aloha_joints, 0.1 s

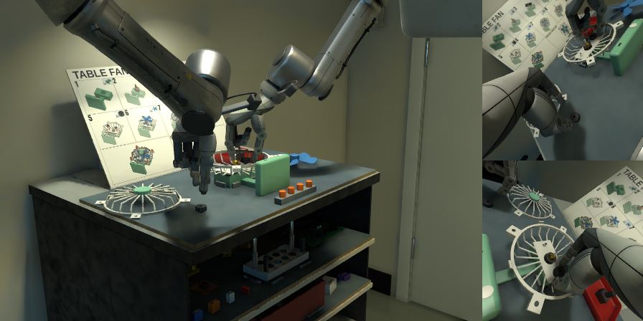R joints 80 39 -123 91 2 -14 101, 632 -62 62, 0 0 -100, 68 74 0, 13, tips 15 30 134, 16 72 136, 7 47 78, -11 44 71. L joints 69 53 -120 120 0 -53 113, 519 146 67, 0 0 -100, -95 30 0, 19, tips 14 -26 134, 16 -75 135, 7 -46 80, -11 -44 71. Torso joints 835. Camera -245 675 346, 75 -62 -25, -64 -77 -2
[1.209, 0.925, -2.089, 2.088, 0.005, -0.931, 1.975, 0.18, 0.014, -0.026, 0.134, 0.016, -0.075, 0.135, 0.007, -0.046, 0.080, -0.011, -0.044, 0.071, 1.388, 0.685, -2.155, 1.581, 0.038, -0.242, 1.763, 0.13, 0.015, 0.030, 0.134, 0.016, 0.072, 0.136, 0.007, 0.047, 0.078, -0.011, 0.044, 0.071, 0.835]

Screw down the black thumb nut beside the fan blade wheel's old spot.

[1.209, 0.925, -2.089, 2.088, 0.005, -0.931, 1.975, 0.18, 0.014, -0.025, 0.134, 0.016, -0.075, 0.135, 0.007, -0.047, 0.080, -0.011, -0.044, 0.071, 1.388, 0.685, -2.155, 1.581, 0.038, -0.242, 1.763, 0.05, 0.016, 0.035, 0.134, 0.016, 0.067, 0.135, 0.007, 0.047, 0.080, -0.011, 0.044, 0.071, 0.835]
